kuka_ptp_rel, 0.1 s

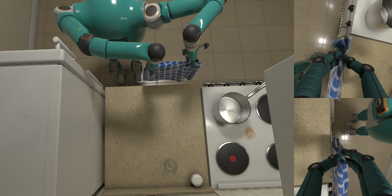R joints 143 3 -76 51 -54 104 77, 328 205 218, -14 -10 -98, -98 -10 15, 0, tips 0 -10 144, 12 4 144, -12 2 146. L joints 108 119 -59 128 -72 103 45, 323 424 213, 18 20 -96, 97 13 21, 0, tips 0 5 144, 12 -7 147, -12 -13 145. Torso joints 442. Camera 684 184 1152, -19 0 -98, 4 100 -1

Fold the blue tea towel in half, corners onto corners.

R: PTP_REL {A1 -0.53, A2 -0.62, A3 -0.03, A4 -1.48, A5 0.33, A6 0.69, A7 -0.77}
L: PTP_REL {A1 -0.70, A2 -0.86, A3 0.18, A4 1.88, A5 -2.07, A6 0.34, A7 1.63}
